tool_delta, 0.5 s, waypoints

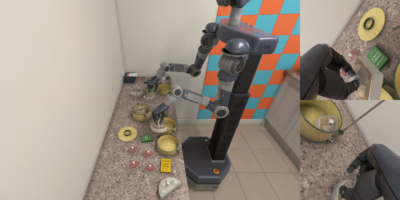R -2 743 1166, -6 99 14, -92 0 -40, 16, tips 15 25 124, 15 69 126, 7 43 74, -10 40 66, -21 39 60. L 33 717 744, 1 94 -35, 100 0 2, 0, tips 17 -36 124, 18 -58 125, 6 -45 62, -10 -43 56, -22 -42 51. Base. Camera 872, -2 58 81, 100 3 0

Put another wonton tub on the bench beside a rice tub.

R589518470502480509499t500500500i500499500m500500500r500500500l500500500 L402474543496500490499t502481492i501518492m500500500r500500500l501501501 B500500500
